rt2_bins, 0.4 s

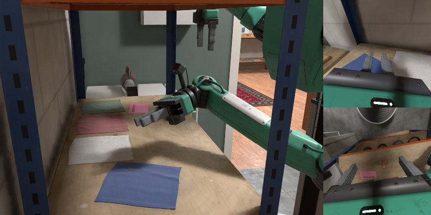R 419 -69 262, 0 0 -100, 0 100 0, 110. L 689 270 115, 88 42 -21, 35 -89 -28, 22. Camera 767 940 367, -18 -94 -31, -98 18 0

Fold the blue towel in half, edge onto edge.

0 128 128 128 128 128 128 0 149 141 112 90 168 193 205
